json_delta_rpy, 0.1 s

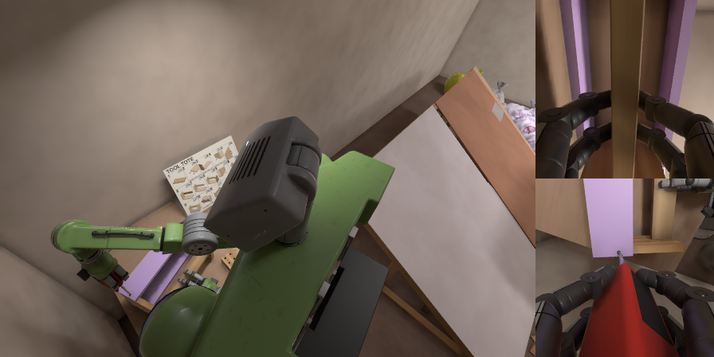R 503 219 329, -3 4 -100, -98 -18 2, 17, tips 23 -15 144, 18 18 146, -18 15 145, -18 -17 145. L 435 51 84, 98 18 0, 0 0 100, 11, tips 19 13 145, 18 -13 145, -18 -13 146, -18 13 146. Base. Camera -54 210 1158, 36 -57 -74, -82 -56 3

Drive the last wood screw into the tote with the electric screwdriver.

{"right": {"position": {"x": 0.2, "y": -0.9, "z": -0.5}, "grip": 0.02}, "left": {"grip": 0.00}}
